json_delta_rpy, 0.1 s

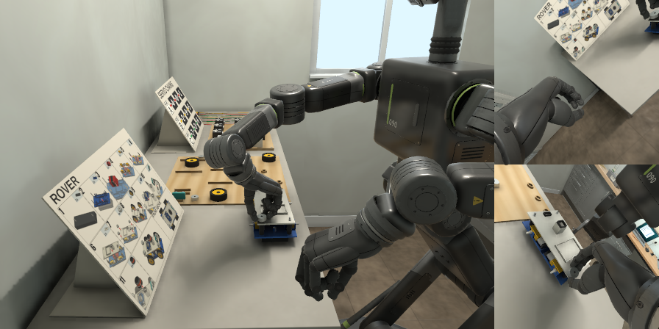R 444 19 85, -1 0 -100, -95 -33 1, 20, tips 15 28 125, 24 63 126, 6 63 125, -10 40 66, -22 39 59. L 429 382 151, 0 0 -100, -91 42 0, 5, tips 15 -37 124, 24 -56 125, 6 -57 125, -10 -40 66, -22 -39 60. Base. Camera 641 809 551, -18 -91 -38, -98 20 0

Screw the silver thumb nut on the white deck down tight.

{"right": {"rotation": {"roll": -0.1, "pitch": 0.0, "yaw": -3.9}, "grip": 0.05, "thumb": {"thumb_x": 0.4, "thumb_y": 5.2, "thumb_z": -1.0}, "index": {"index_x": -0.3, "index_y": -1.6, "index_z": -1.1}, "middle": {"middle_x": -0.4, "middle_y": 0.1, "middle_z": -1.2}, "ring": {"ring_x": 0.0, "ring_y": 0.1, "ring_z": -1.0}}}
